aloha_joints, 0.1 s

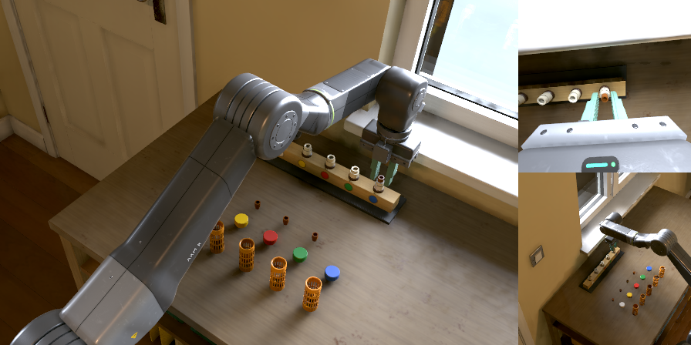R joints 4 69 31 0 80 -5, 784 -121 81, 0 0 -100, 1 -100 0, 22. Torso joints 455. Base. Camera -86 -402 940, 59 40 -70, 59 -81 3
[0.077, 1.201, 0.543, -0.001, 1.397, -0.085, 0.20, 0.455, 0.000, 0.000, 0.000]

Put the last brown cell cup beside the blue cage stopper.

[0.076, 1.202, 0.541, -0.001, 1.399, -0.084, 0.18, 0.455, 0.000, 0.000, 0.000]
